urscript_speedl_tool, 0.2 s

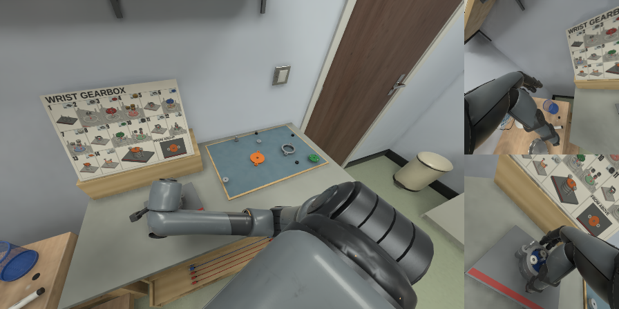R -230 546 301, 1 100 2, -50 -2 87, 84, tips 17 -4 124, 28 97 125, 6 96 125, -13 41 63. L -438 170 120, 0 100 0, 88 0 -47, 96, tips 17 13 122, 29 -106 123, 6 -107 125, -18 -107 121. Base. Head -38 45. Camera 601, 0 71 71, 100 0 0

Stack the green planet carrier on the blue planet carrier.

speedl(in_tool([0.000, -0.002, -0.110, 0.00, 0.00, 0.00]), a=5) # right
rq_move(33) # right
set_thumb([0.000, 0.000, 0.000]) # right
set_index([0.000, 0.000, 0.000]) # right
set_middle([0.000, 0.000, 0.000]) # right
set_ring([0.000, 0.000, 0.000]) # right
speedl(in_tool([0.000, 0.000, 0.000, 0.00, 0.00, 0.00]), a=5) # left
rq_move(0) # left
set_thumb([0.000, 0.000, 0.000]) # left
set_index([0.000, 0.000, 0.000]) # left
set_middle([0.000, 0.000, 0.000]) # left
set_ring([0.000, 0.000, 0.000]) # left
set_base([0.000, 0.000, 0.00])
set_head([0.00, 0.00])
